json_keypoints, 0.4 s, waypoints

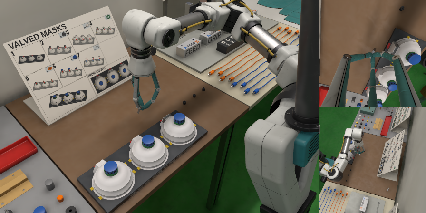R 535 46 76, 1 0 -100, -99 14 -1, 0, tips 0 -7 200, 5 3 200, -4 3 200. Base. Camera -16 516 719, 53 -53 -67, -71 -71 0
{"arm": {"points": [533.4, 45.9, 195.6, 544.4, 44.2, 75.7, 524.6, 47.1, 75.5], "thumb": [0.0, -7.0, 199.7], "index": [4.9, 3.1, 199.7], "middle": [-4.3, 3.1, 199.9]}, "base": [0.0, 0.0, 0.000]}

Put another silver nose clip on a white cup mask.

{"arm": {"points": [470.1, 127.4, 203.1, 480.5, 127.3, 83.1, 460.3, 127.5, 83.1], "thumb": [0.0, 0.3, 197.1], "index": [-3.9, -2.3, 195.6], "middle": [4.7, -3.3, 195.7]}, "base": [0.0, -0.7, 0.000]}
